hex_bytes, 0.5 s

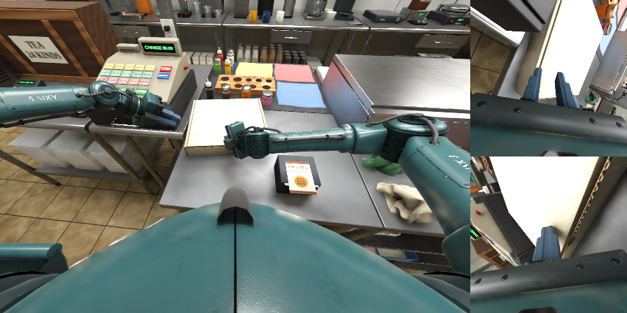R -27 421 417, -41 59 69, 30 81 -51, 0. L -222 372 458, 59 70 39, 71 -68 15, 24. Base. Head 0 52. Camera 494, 0 79 62, 100 0 0

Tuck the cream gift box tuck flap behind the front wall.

8027EF7E6800800800FFF7E881E78E7E37F37FEC92800800800800800
